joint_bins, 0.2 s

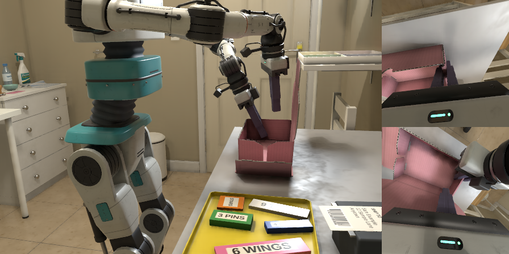R joints 81 5 -86 70 79 -81 50, 525 53 133, 9 14 -99, -27 95 11, 0. L joints 68 32 -97 108 39 -76 83, 486 109 30, 44 1 -90, 3 100 3, 9. Torso joints 391. Base. Camera 508 -1043 361, -23 94 -26, 97 23 -4

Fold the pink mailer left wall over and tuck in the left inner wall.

120 113 132 110 121 138 166 0 128 128 128 128 128 128 128 12 128 128 128 128
